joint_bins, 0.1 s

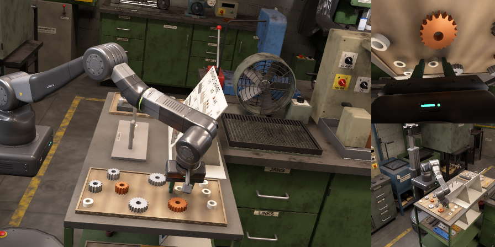R joints 30 69 31 21 95 54, 654 -318 23, -4 42 -90, -100 -9 0, 44. Torso joints 480. Base. Camera 540 -1416 737, 9 91 -41, 99 -3 13

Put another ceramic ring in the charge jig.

128 128 128 128 128 128 43 128 128 128 128
